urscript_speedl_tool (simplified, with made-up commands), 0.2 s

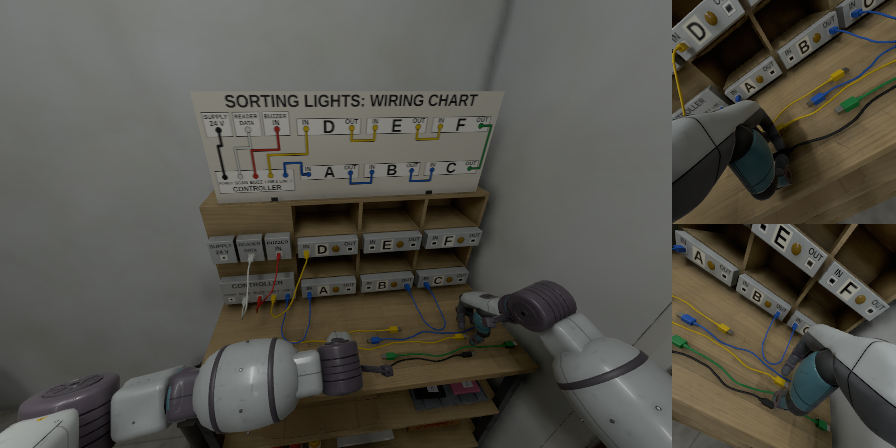R 374 601 466, 0 100 0, -12 0 99, 16, tips 21 32 153, 23 84 155, 9 54 93. L 16 689 410, 0 100 3, 11 3 -99, 0, tips 24 -45 132, 27 -73 134, 9 -55 79. Base. Head 0 29. Camera 695, 0 48 88, 100 0 0

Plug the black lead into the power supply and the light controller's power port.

right: speedl(in_tool([0.000, 0.000, 0.000, 0.00, 0.00, 0.00]), a=5)
right: rq_move(220)
right: set_thumb([0.000, 0.000, 0.000])
right: set_index([0.000, 0.000, 0.000])
right: set_middle([0.000, 0.000, 0.000])
left: speedl(in_tool([-0.001, 0.001, -0.034, 0.00, 0.00, 0.00]), a=5)
left: rq_move(255)
left: set_thumb([0.000, 0.000, 0.000])
left: set_index([0.000, 0.000, 0.000])
left: set_middle([0.000, 0.000, 0.000])
set_base([0.000, 0.000, 0.00])
set_head([0.00, 0.00])
